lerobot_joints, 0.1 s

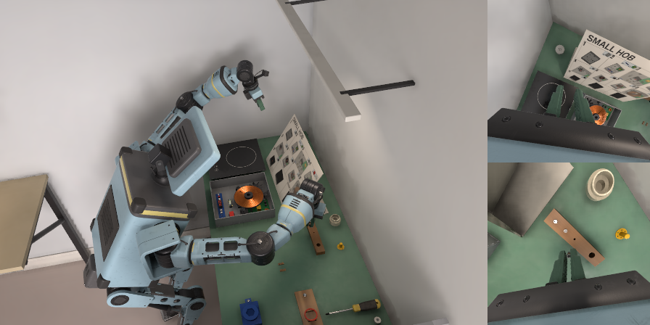R joints 124 28 -81 62 85 -99 -12, 659 -244 85, 1 -1 -100, 72 -70 1, 9. L joints 152 26 -84 49 91 -104 25, 663 270 353, 29 -1 -96, 0 -100 1, 22. Torso joints 309. Base. Camera 122 -1174 1454, 21 70 -68, 93 -35 -8
{"right_j1.pos": 123.9, "right_j2.pos": 28.4, "right_j3.pos": -80.7, "right_j4.pos": 62.1, "right_j5.pos": 85.1, "right_j6.pos": -98.6, "right_j7.pos": -12.4, "right_grip.pos": 8, "left_j1.pos": 151.7, "left_j2.pos": 25.5, "left_j3.pos": -84.0, "left_j4.pos": 49.4, "left_j5.pos": 91.4, "left_j6.pos": -104.5, "left_j7.pos": 24.9, "left_grip.pos": 20, "t1.pos": 308.7, "forward.pos": 0.0, "left.pos": 0.0, "turn_left.pos": 0.0}

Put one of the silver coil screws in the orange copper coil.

{"right_j1.pos": 124.3, "right_j2.pos": 34.7, "right_j3.pos": -79.5, "right_j4.pos": 77.3, "right_j5.pos": 87.9, "right_j6.pos": -100.8, "right_j7.pos": 3.4, "right_grip.pos": 8, "left_j1.pos": 152.1, "left_j2.pos": 25.3, "left_j3.pos": -83.9, "left_j4.pos": 49.0, "left_j5.pos": 91.4, "left_j6.pos": -104.7, "left_j7.pos": 24.7, "left_grip.pos": 20, "t1.pos": 305.9, "forward.pos": 0.0, "left.pos": 0.0, "turn_left.pos": 0.0}
